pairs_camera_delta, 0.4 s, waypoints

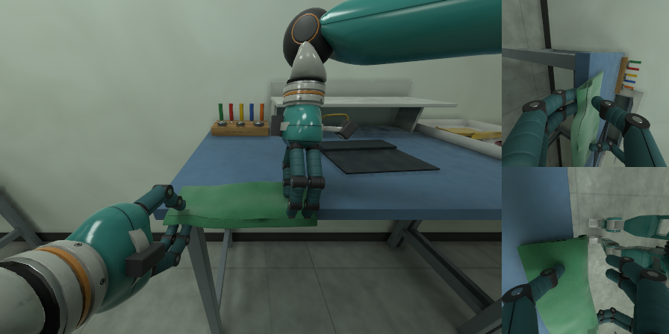R 72 53 283, -5 98 19, 1 19 -98, 60, tips 0 -39 145, 12 38 147, -12 38 146. L -116 80 267, 9 0 100, 0 -100 0, 17, tips 0 18 146, 12 -17 146, -12 -17 146. Base. Head 0 29. Camera 1061, 0 -88 -48

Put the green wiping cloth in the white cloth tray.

R: position x=+0 y=+2 z=+1 rotation rx=-0.4 ry=+0.0 rz=+0.0 grip=+2 thumb thumb_x=+0 thumb_y=-2 thumb_z=+0 index index_x=+0 index_y=+0 index_z=+0 middle middle_x=+0 middle_y=+0 middle_z=+0 | L: position x=-1 y=-4 z=+9 grip=+1 thumb thumb_x=+0 thumb_y=+0 thumb_z=+0 index index_x=+0 index_y=+0 index_z=+0 middle middle_x=+0 middle_y=+0 middle_z=+0 | base forward=+0 left=+0 turn_left=+0.0
